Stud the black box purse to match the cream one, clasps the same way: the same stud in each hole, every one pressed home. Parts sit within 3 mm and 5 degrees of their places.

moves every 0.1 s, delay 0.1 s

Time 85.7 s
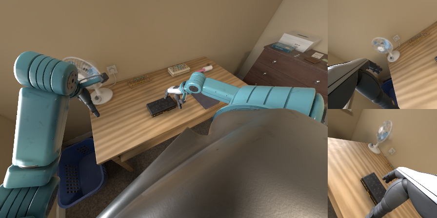C553 R515629359500600500429500571096t515488623i521606624m504606625e597582309 L431585317500600500570500429096t515512623i521394624m504394625e427582246 E455552

hold
B500498503
B502491512
B504482524
B506473536
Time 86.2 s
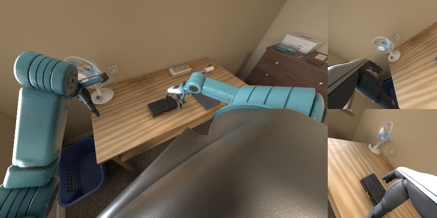C552 R512625361500600500428500570096t515488623i521606624m504606625e595579311 L429582318500600500572500430096t515512623i521394624m504394625e426579247 E455552

B507466546
B509459555
B511453563
B512449569
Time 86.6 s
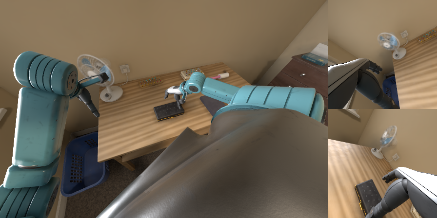C552 R511623362500600500427500568096t515488623i521606624m504606625e595577310 L429580316500600500573500432096t515512623i521394624m504394625e426576246 E455552

B513446573
B514444576
B514444577
B514445575
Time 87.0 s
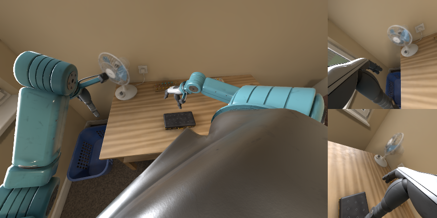C552 R508627359500600500427500568096t515488623i521606624m504606625e593581306 L426584313500600500573500432096t515512623i521394624m504394625e424580242 E455552

B513448572
B512452567
B510456560
B509462551
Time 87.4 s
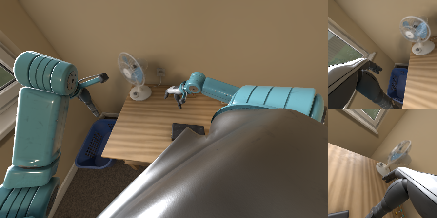C552 R514622362500600500427500569096t515488623i521606624m504606625e598575310 L431579317500600500573500431096t515512623i521394624m504394625e429575246 E455552

B507470541
B505478530
B502486519
B501494508
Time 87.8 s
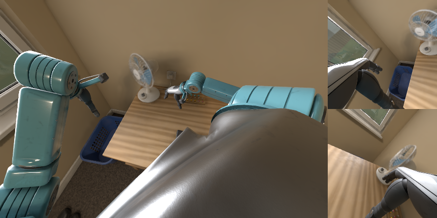C552 R512623362500600500428500570096t515488623i521606624m504606625e594576311 L428579318500600500571500430096t515512623i521394624m504394625e425575247 E455552

hold
hold
hold
hold
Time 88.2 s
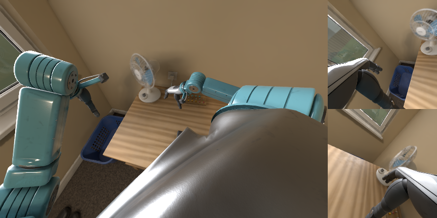C552 R512623361500600500429500570096t515488623i521606624m504606625e594576311 L428579318500600500571500429096t515512623i521394624m504394625e425575248 E455552

hold
Rm500499500
Ri498500500m500485500
Ri496500500m500453485
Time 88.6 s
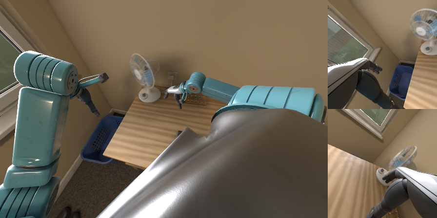C552 R512623361500600500429500570096t515488623i521606624m504605625e594576311 L428579318500600500571500429096t515512623i521394624m504394625e425575248 E455552

Ri495500500m501445465
Rm502459453
Ri498500500m502483465
hold
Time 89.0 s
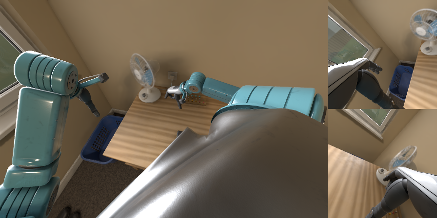C552 R512623361500600500429500570072t515488623i516604624m505546584e594576311 L428579318500600500571500429096t515512623i521394624m504394625e425575248 E455552

Rm501499495
hold
R502499504500501500500t500505501i500495501m500500499
R506497511500503500500t500511501i500489501
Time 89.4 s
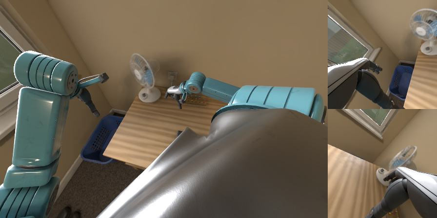C552 R512623361500600500429500571071t515488623i516605624m507544575e594576311 L428579318500600500571500429096t515512623i521394624m504394625e425575248 E455552

R511494519501505500500t500512501i500488501
R516492526501507501500t500511499i499487495
R521491533501508501500t500510494i500487487
R524488538501508501500t500512486i501487483
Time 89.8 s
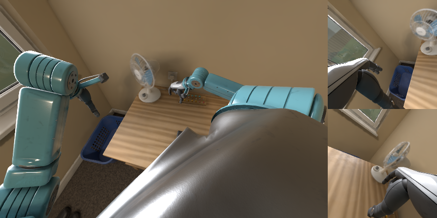C552 R518620370499600501435499576048t515503624i515587623m506544574e595574312 L428579318500600500571500429096t515512623i521394624m504394625e425575248 E455552

R526486541501508500500t500511484i501490488
R528485543501508500500t501509488i501490495
R528485544501508500500t501511494i501490499
R528486545502508500500t501510498i501495500
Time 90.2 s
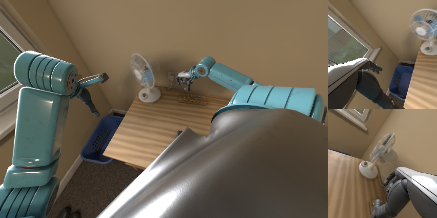C552 R529614388499600502444498583026t516517608i517572608m506544574e595570316 L428579318500600500571500429096t515512623i521394624m504394625e425575248 E455552

R527487545502509501500t501511500i501495500
R527488545502509501500t500499500i500498499
R524488542501508500500t500500498i501494497m500500498
R520490537501508500500t500497499i500498500m499500500
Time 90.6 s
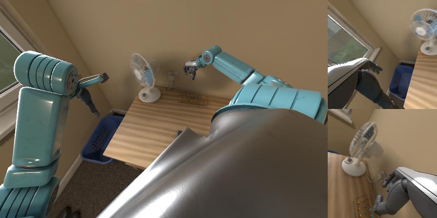C552 R540609407498600504455496589015t517525607i517567607m506544574e593566322 L428579318500600500571500429096t515512623i521394624m504394625e425575248 E455552

R516491530502507500500t500503500m500500501
R514493523502506500500m500500501e495489511
R510495515501504500500t501504500
R505498507t500503499i500496499m500500499
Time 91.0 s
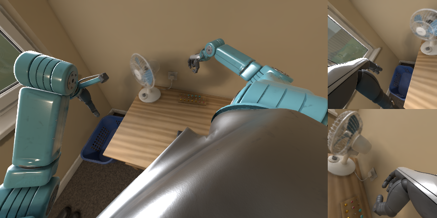C552 R547605419498600505463494593012t517527606i518565608m506544574e589560329 L428579318500600500571500430096t515512623i521394624m504394625e425575248 E455552

Rt501507497i502491496m500500497
Rt500501500i500499500m500500501
Ri499504501m500500501
Rm500500502
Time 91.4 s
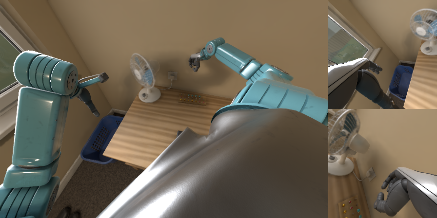C552 R547605420498600505464494593006t518531605i518561606m506543573e589559330 L428579318500600500571500429096t515512623i521394624m504394625e425575248 E455552

Rt500499501
R500501500 L500501500
R499505500e498508500 L500505500e497503500
R499511500e497516500 L500511500e492507500
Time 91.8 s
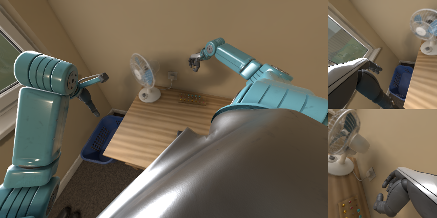C552 R547605420498600505464494593010t517529606i517565607m506543574e589559330 L428579318500600500571500429096t515512623i521394624m504394625e425575248 E455552

R499517500e497523500 L499517500e488511500
R500521501e497526500 L499522501e487514500
R500526501e497529500 L500526501e486516499
R500527500e497529499 L500526500e486516499
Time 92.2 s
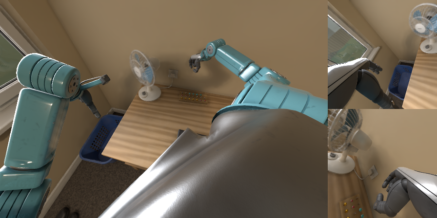C553 R551610416498600505464494593010t517529606i517565607m506543574e592564326 L432584316500600500571500429096t515512623i521394624m504394625e425576244 E455552

R500524500e498526500 L500523500e487515500
R500522500e498525500 L500521500e489515501
R500521500e498525500 L500522500e490515502
R499520500e498524500 L500521500e490515502
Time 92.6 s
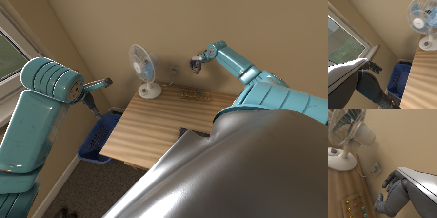C552 R549609417498600505463494593010t517529606i517565607m506543574e590564327 L431583315500600500572500430096t515512623i521394624m504394625e419572243 E455552

R499521500e498524500 L500521500e490515502
R500521500e498524500 L500520500e490515503
R500521500e498525500 L499521500e490515503
R500521500e498525500 L500521500e490515503
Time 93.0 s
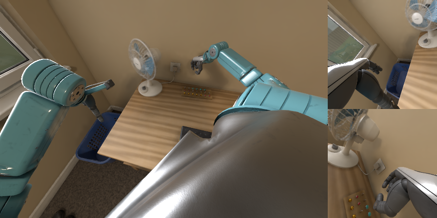C552 R552611414498600505464494593010t517529606i517565607m506543574e590568323 L433585314500600500571500429096t515512623i521394624m504394625e415572243 E455552

R500521500e498524500 L500520500e491515503
R500521500500500499500e498524500 L500520500e491514503
R500520500e497524500 L500520500e490514503
R500520500e497525500 L500520500499500499500e490514504
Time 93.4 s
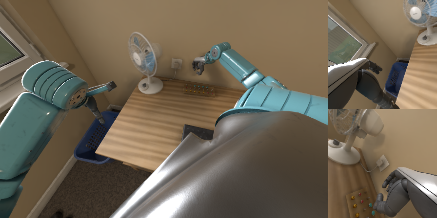C552 R558609410499600505465494593010t517529606i517565607m506543574e596567319 L439582309500600500571500429096t515512623i521394624m504394625e418567240 E455552

R500520500e498525500 L500520500e490514504
R500521500e497526500 L500521500500500500500e490515504
R500521500e497527500 L500521500e490515504
R500520500e496527500 L500520500e490514505
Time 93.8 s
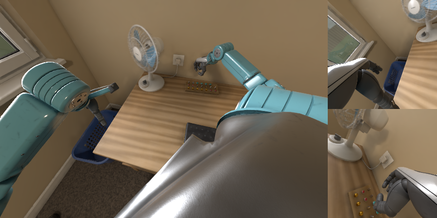C553 R553611411499600505465494593010t517529606i517565607m506543574e590571320 L434585310500600500571500429096t515512623i521394624m504394625e409566243 E455552

R501516500e497526500 L500516500e491513506
R500511500e497521500 L500511499e493510505
R500506499500500501500e497513500 L500505499e496504503
Re498505500
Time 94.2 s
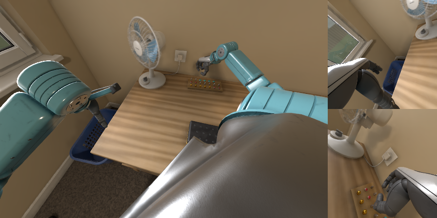C552 R559607407498600505464494593010t517529606i517565607m506543574e595572316 L441581305500600500571500430096t515512623i521394624m504394625e412562239 E455552

L501500500
L500501500500500500500
hold
L500501500
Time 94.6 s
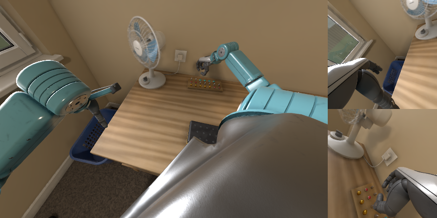C552 R559607406498600506464494593010t517529606i517565607m506543574e595573316 L441580305500600500571500430096t515512623i521394624m504394625e412561239 E455552

E497499
E479490
E452477
E426466
E418462
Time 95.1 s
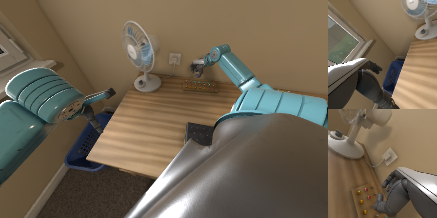C551 R551607409497600505460494591010t517529606i517565607m506543574e591573319 L438581302500600500574500433096t515512623i521394624m504394625e412562235 E451550

E433469
hold
hold
hold
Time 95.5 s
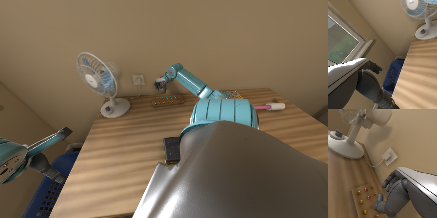C543 R493609412496600504433494574010t517529606i517565607m506543574e558576339 L418583275500600500591500459096t515512623i521394624m504394625e414564203 E433542

hold
hold
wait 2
R504501501500505500500
R508502501500510500500
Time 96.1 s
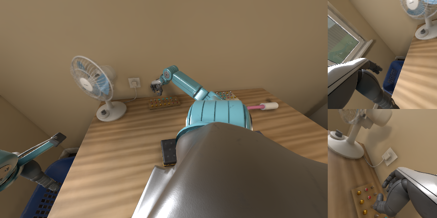C542 R486610411496600504431494572010t517529606i517565607m506543574e554576341 L416584272500600500593500463096t515512623i521394624m504394625e415565200 E432542

R513503502500515500500
R517504502500518500500
R521505503500519500500
R524508504500519499500
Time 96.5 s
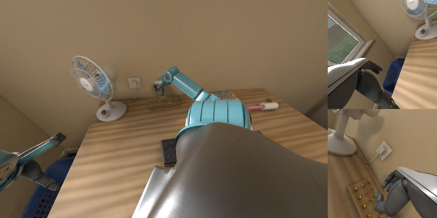C542 R491611412496600505446494584010t517529606i517565607m506543574e556579339 L416584272500600500593500463096t515512623i521394624m504394625e415565200 E432542

R528511504500519499500
R532515504500520500500
R533519504500520500500
R530522505501519499500
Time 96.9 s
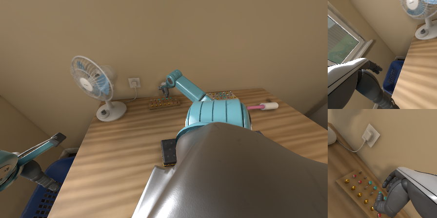C542 R503615414498600505472494596010t517529606i517565607m506543574e558583334 L416584272500600500593500463096t515512623i521394624m504394625e415565200 E432542

R525523504501519499500
R521522504500519499500
R518519503500519500500
R515516502500519500500
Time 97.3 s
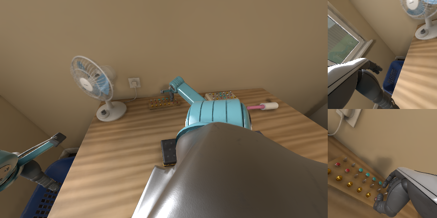C542 R514624415500600506499494600010t517529606i517565607m506543574e558588330 L416584272500600500593500463096t515512623i521394624m504394625e415565200 E432542

R510513500500516500500
R507510500500511499500
R503505500500506499500
R501502500
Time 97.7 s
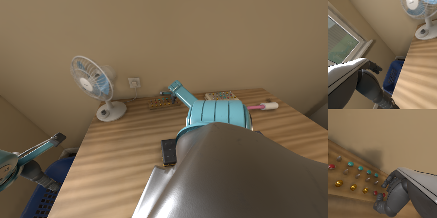C542 R519630416501600506522494597010t517529606i517565607m506543574e554592329 L416584272500600500593500463096t515512623i521394624m504394625e415565200 E432542

hold
hold
R498506503
R496511505
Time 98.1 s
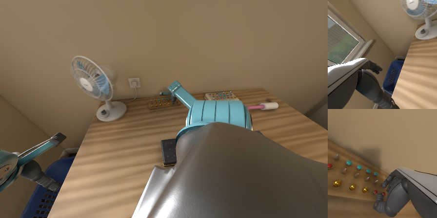C542 R519631416502600506524494597010t517529606i517565607m506543574e554592329 L416584272500600500593500463096t515512623i521394624m504394625e415565200 E432542

R497513504
R499513502
R500511500
R499507500
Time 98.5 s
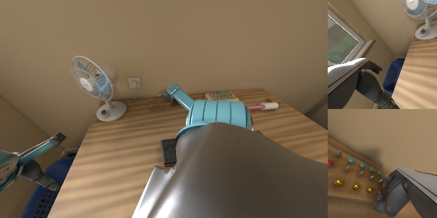C542 R518636417502600506524494597010t517529606i517565607m506543574e552593329 L416584272500600500593500463096t515512623i521394624m504394625e415565200 E432542

R500504500
hold
hold
R500501500t500505500i500495500
hold
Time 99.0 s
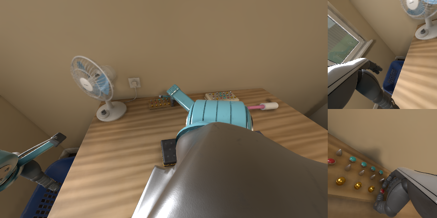C542 R518637418502600506524494597009t517530606i518565607m506543574e551593329 L416584272500600500593500463096t515512623i521394624m504394625e415565200 E432542

hold
Ri500495500
Rt500496500
Rt500497500i500499500
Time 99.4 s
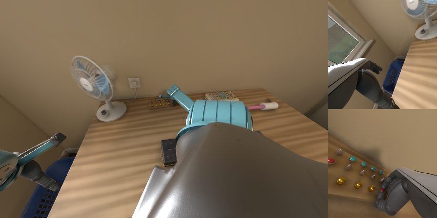C542 R518637418502600506524494597003t517534606i518560608m506543574e551593329 L416584272500600500593500463096t515512623i521394624m504394625e415565200 E432542

Rt500501499i500499498m500500499
Rt501505499i501498498m500500497
R500500500t501505498i501496497
R501497500t501504498i501495498m500500497
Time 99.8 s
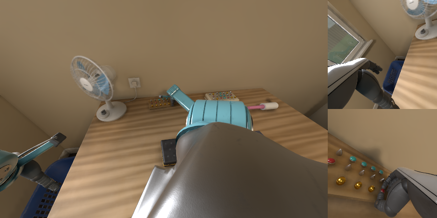C542 R518637417502600506524494597003t518533605i519559607m506543572e551593329 L416584272500600500593500463096t515512623i521394624m504394625e415565200 E432542

R501494500t500504499m500500497
R500490500m500500497
R500488500t500505498i501494498m500500497
R500486500m500500497
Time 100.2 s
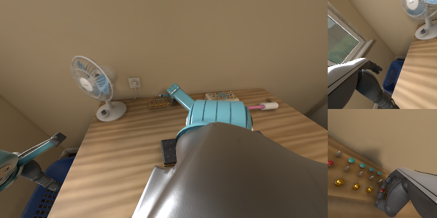C542 R518635417502600506524494597002t518534606i519558607m506544569e552593329 L416584272500600500593500463096t515512623i521394624m504394625e415565200 E432542

R500484499500497500500e508494503
R500481498500493500500m500500497e513491502
R501479496500488500500e516492499
R501478493500484500500e518492495
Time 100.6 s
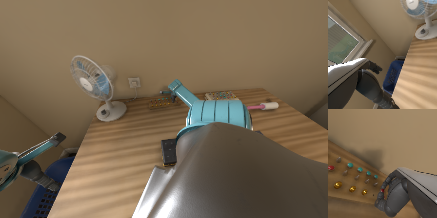C542 R519627417502600506517494598002t518534606i519558608m506544565e555590330 L416583272500600500593500463096t515512623i521394624m504394625e415564200 E432542

R501479488500482500500m500501498
R502480483499481501500
R503483479499481501500
R504486477500481500500
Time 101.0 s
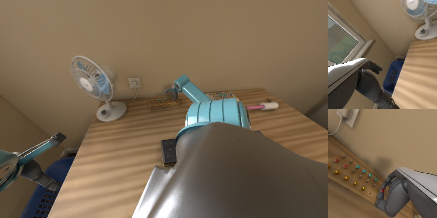C542 R519619411500600506491494599002t518534606i519558608m506545563e563587327 L416584272500600500593500463096t515512623i521394624m504394625e415565200 E432542

R505491474500481500500
R504495472499481500500
R504498471499481500500
R504499471500481500500
